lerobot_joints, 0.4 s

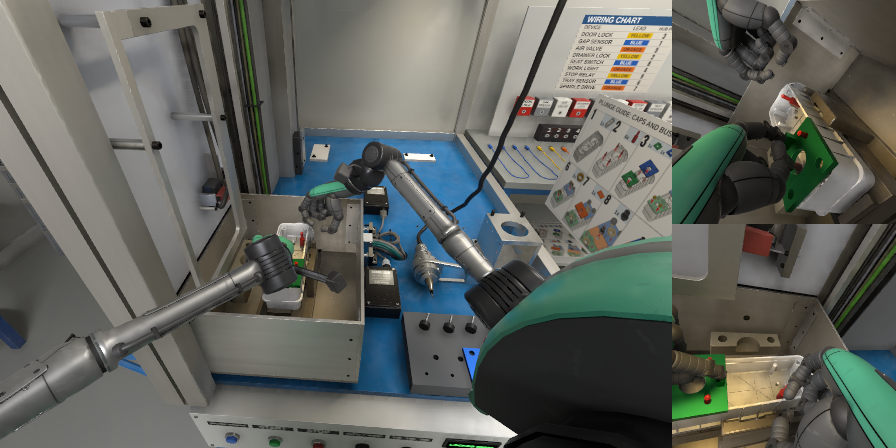R joints 32 39 -5 77 65 -78 -16, 555 -345 1003, -8 27 -96, 95 31 1, 9, tips 18 30 106, 18 65 108, 6 43 74, -10 40 66, -21 39 59. L joints 72 -8 -92 69 24 -61 47, 512 -209 973, 34 16 -93, -74 65 -16, 0, tips 33 -78 95, 29 -110 121, 5 -40 64, -10 -37 59, -22 -38 54. Torso joints 364. Base. Head -36 36. Camera 82 -50 1437, 65 -47 -60, -58 -81 2
{"right_j1.pos": 32.3, "right_j2.pos": 38.8, "right_j3.pos": -4.6, "right_j4.pos": 77.3, "right_j5.pos": 64.6, "right_j6.pos": -77.5, "right_j7.pos": -15.9, "right_grip.pos": 10, "right_thumb_x.pos": 17.9, "right_thumb_y.pos": 29.6, "right_thumb_z.pos": 106.2, "right_index_x.pos": 17.8, "right_index_y.pos": 64.9, "right_index_z.pos": 108.0, "right_middle_x.pos": 6.1, "right_middle_y.pos": 43.3, "right_middle_z.pos": 74.1, "right_ring_x.pos": -9.8, "right_ring_y.pos": 40.3, "right_ring_z.pos": 66.2, "right_little_x.pos": -21.5, "right_little_y.pos": 38.9, "right_little_z.pos": 59.2, "left_j1.pos": 71.6, "left_j2.pos": -7.9, "left_j3.pos": -92.5, "left_j4.pos": 69.0, "left_j5.pos": 23.9, "left_j6.pos": -61.4, "left_j7.pos": 47.1, "left_grip.pos": 0, "left_thumb_x.pos": 32.6, "left_thumb_y.pos": -77.6, "left_thumb_z.pos": 94.6, "left_index_x.pos": 28.8, "left_index_y.pos": -109.7, "left_index_z.pos": 121.1, "left_middle_x.pos": 5.4, "left_middle_y.pos": -40.3, "left_middle_z.pos": 64.3, "left_ring_x.pos": -9.7, "left_ring_y.pos": -37.4, "left_ring_z.pos": 58.9, "left_little_x.pos": -22.2, "left_little_y.pos": -37.7, "left_little_z.pos": 54.0, "t1.pos": 363.8, "forward.pos": 0.0, "left.pos": 0.0, "turn_left.pos": 0.0, "pan.pos": -35.6, "tilt.pos": 35.5}

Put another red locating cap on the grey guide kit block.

{"right_j1.pos": 38.9, "right_j2.pos": 33.8, "right_j3.pos": -8.2, "right_j4.pos": 65.1, "right_j5.pos": 62.3, "right_j6.pos": -73.5, "right_j7.pos": -18.7, "right_grip.pos": 10, "right_thumb_x.pos": 17.9, "right_thumb_y.pos": 29.3, "right_thumb_z.pos": 106.0, "right_index_x.pos": 17.8, "right_index_y.pos": 64.8, "right_index_z.pos": 108.0, "right_middle_x.pos": 6.5, "right_middle_y.pos": 43.3, "right_middle_z.pos": 74.1, "right_ring_x.pos": -9.9, "right_ring_y.pos": 40.6, "right_ring_z.pos": 66.2, "right_little_x.pos": -21.3, "right_little_y.pos": 39.0, "right_little_z.pos": 59.2, "left_j1.pos": 71.4, "left_j2.pos": -8.8, "left_j3.pos": -92.7, "left_j4.pos": 67.2, "left_j5.pos": 25.7, "left_j6.pos": -61.5, "left_j7.pos": 45.3, "left_grip.pos": 0, "left_thumb_x.pos": 32.8, "left_thumb_y.pos": -77.9, "left_thumb_z.pos": 95.0, "left_index_x.pos": 31.8, "left_index_y.pos": -100.5, "left_index_z.pos": 124.0, "left_middle_x.pos": 5.4, "left_middle_y.pos": -40.3, "left_middle_z.pos": 64.2, "left_ring_x.pos": -9.5, "left_ring_y.pos": -37.6, "left_ring_z.pos": 59.6, "left_little_x.pos": -22.1, "left_little_y.pos": -37.8, "left_little_z.pos": 54.0, "t1.pos": 363.5, "forward.pos": 0.0, "left.pos": 0.1, "turn_left.pos": 0.0, "pan.pos": -35.6, "tilt.pos": 35.5}
